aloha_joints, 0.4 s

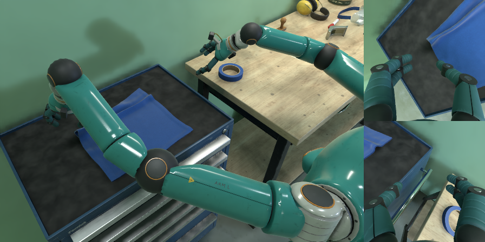R joints 99 45 -51 83 58 -70 106, 710 -56 158, 67 28 -69, 57 -78 25, 91, tips 0 -55 145, 12 53 147, -12 54 147. L joints 104 67 -45 41 -110 91 -134, 684 496 194, 40 6 -91, -57 -76 -30, 49, tips 0 33 146, 12 -33 147, -12 -33 147. Torso joints 427. Camera 11 617 791, 55 -45 -71, -63 -77 0
[1.823, 1.162, -0.781, 0.710, -1.912, 1.588, -2.343, 0.39, 0.000, 0.033, 0.146, 0.012, -0.033, 0.147, -0.012, -0.033, 0.147, 1.729, 0.794, -0.887, 1.453, 1.013, -1.219, 1.842, 0.72, 0.000, -0.055, 0.145, 0.012, 0.053, 0.147, -0.012, 0.054, 0.147, 0.427]

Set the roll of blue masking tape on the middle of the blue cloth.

[1.800, 1.222, -0.745, 0.734, -1.883, 1.611, -2.164, 0.39, 0.000, 0.033, 0.146, 0.012, -0.033, 0.147, -0.012, -0.033, 0.147, 1.571, 0.949, -0.800, 1.524, 1.028, -1.198, 1.970, 0.83, 0.000, -0.061, 0.146, 0.012, 0.059, 0.147, -0.012, 0.059, 0.147, 0.427]
